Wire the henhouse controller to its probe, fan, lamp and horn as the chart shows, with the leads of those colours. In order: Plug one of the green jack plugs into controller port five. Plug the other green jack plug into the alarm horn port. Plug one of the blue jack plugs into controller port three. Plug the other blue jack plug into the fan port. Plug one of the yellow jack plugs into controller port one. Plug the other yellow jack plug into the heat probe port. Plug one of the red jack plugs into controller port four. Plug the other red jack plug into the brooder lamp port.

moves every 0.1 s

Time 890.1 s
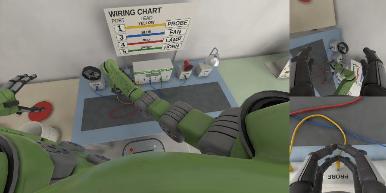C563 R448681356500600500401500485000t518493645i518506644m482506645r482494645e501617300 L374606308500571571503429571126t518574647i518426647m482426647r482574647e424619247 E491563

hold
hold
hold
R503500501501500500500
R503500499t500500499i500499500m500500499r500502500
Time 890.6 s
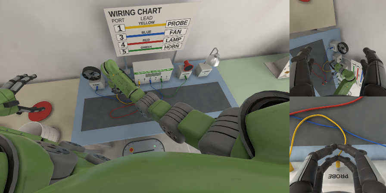C563 R448681356500600501401500485000t518493645i518506644m482506645r482494645e502617300 L374606308500571571503429571126t518574647i518426647m482426647r482574647e424619247 E491563

R503501497t500493501i500507501m500507501r500494501
R502502497t500488502i500513502m500513502r500487502
R502503496t500488502i500514502m500513502r500485502
R501504496m500511502r500488501
Rt500497500m500505500r500495500
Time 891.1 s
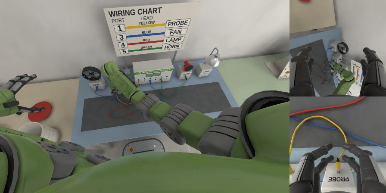C563 R448682354500600501401500484024t518480647i518520647m482520647r482480647e502619298 L374606308500571571503429571126t518574647i518426647m482426647r482574647e424618247 E491563

hold
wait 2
R501500500t500503500i500497500m500498500r500503500
R501500501t500505500i500495500m500496500r500505500
Rt500505500
Rt500505500i500495500m500496500r500505500
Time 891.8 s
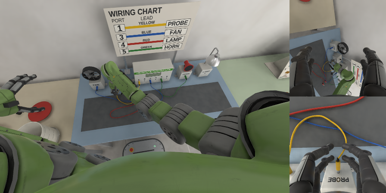C563 R448683354500600501401500485017t518484647i518517647m482518646r482483647e502619298 L374606308500571571503429571126t518574647i518426647m482426647r482574647e424619247 E491563

R501499499t500505500i500495500m500496500r500505500
Rt500505500i500495500m500496500r500505500
Rt500505500i500495500m500496500r500505500
Rt500505500i500495500m500496500r500505500
Rt500505500i500495500m500496500r500505500
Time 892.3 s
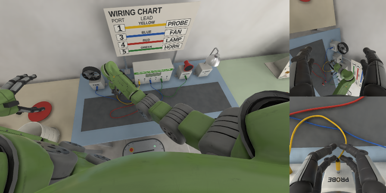C563 R448683354500600501401500485003t518491647i518510647m482513646r482490647e502619298 L374606308500571571503429571126t518574647i518426647m482426647r482574647e424619247 E491563

Rt500505500i500495500m500496500r500505500
Rt500505500i500495500m500495500r500500499
Rt500505500i500494500m500495500
Rt500505499i500493499m500494499r500500499
Rt500505499i500492499m500494500
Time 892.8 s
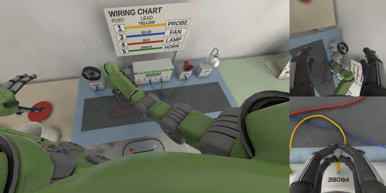C563 R448683354500600501401500485000t518495648i518508649m482509647r482489647e502619298 L374606308500571571503429571126t518574647i518426647m482426647r482574647e424619247 E491563

Ri500492498m500494500r500501500
Rm500493499
Rm500492498
Rt500512494i500482491m500486493r500513494
Rt500521488i500469482m500474484r500526486
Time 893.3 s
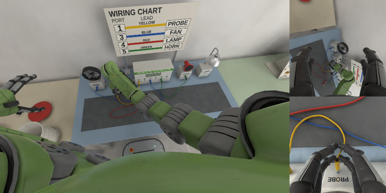C563 R448682354500600501401500484000t518495648i518507649m482507648r482488647e502619298 L374606308500571571503429571126t518574647i518426647m482426647r482574647e424619247 E491563

Rt500530481i500458470m500462473r500538476
Rt500531479i500456467m500461471r500539474
Rt500530480m500462472
hold
Rr500538475
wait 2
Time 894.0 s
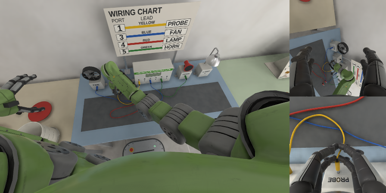C563 R448683354500600501401500485000t518497647i518506649m482505646r482490646e502619298 L374606308500571571503429571126t518574647i518426647m482426647r482574647e424619247 E491563

hold
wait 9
R501499501
R500498503
R500498504
R500497505m500464474r500536476
